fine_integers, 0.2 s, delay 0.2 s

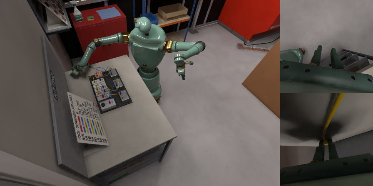R 637 -654 865, 21 -72 -66, 96 28 0, 12. L 455 448 1038, -5 39 -92, 99 11 -1, 26. Base. Camera 1438 386 2020, -56 -20 -80, -33 94 0
63665,-65357,86546,14286,19009,-6450,1249,45503,44809,103818,-18850,-20939,-3751,2597,0,0,0

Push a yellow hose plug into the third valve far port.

63641,-65359,93094,13119,20104,-6830,0,45515,44799,103821,-18849,-20937,-3751,2597,14,0,-1
